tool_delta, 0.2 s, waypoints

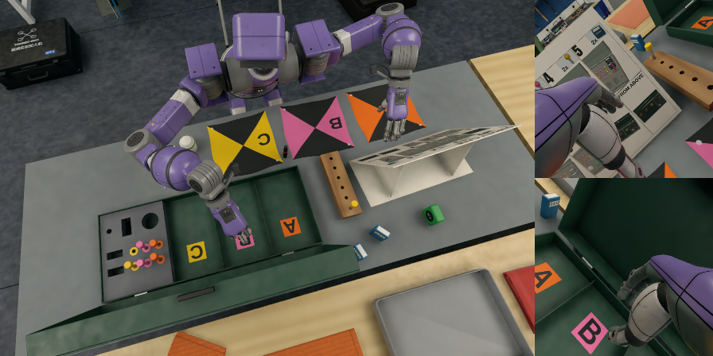R -104 866 196, -1 100 0, 53 0 -85, 40, tips 15 20 124, 24 75 125, 6 75 125, -10 40 66. L 383 871 553, 0 100 0, -9 0 100, 96, tips 15 12 123, 21 -106 124, 4 -106 125, -13 -107 122. Base. Camera 1022, -2 93 38, 100 2 0

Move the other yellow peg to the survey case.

R593535500500500474499t500500500i500499500m500499500r500500500 L499500499 B499500500
